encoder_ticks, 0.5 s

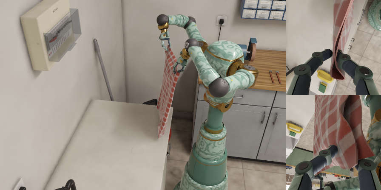R joints 73 124 -45 128 -33 87 22, 169 -286 1369, 19 54 -82, -98 15 -13, 0, tips 0 0 96, 0 9 99. L joints 101 15 -63 114 95 -98 66, 288 -63 1370, 23 -30 -93, -78 51 -36, 0, tips 0 4 99, 0 -6 99. Torso joints 600. Camera 1179 923 2169, -46 -67 -58, -82 57 -1
2880,3465,1542,3506,1672,3041,2299,0,0,0,96,0,9,99,3196,2223,1334,3349,3127,929,2804,0,0,4,99,0,-6,99,600

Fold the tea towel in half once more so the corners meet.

2866,3427,1470,3491,1645,3050,2232,0,0,19,83,0,-24,75,3168,2229,1295,3409,3127,936,2916,0,0,-20,82,0,26,75,601
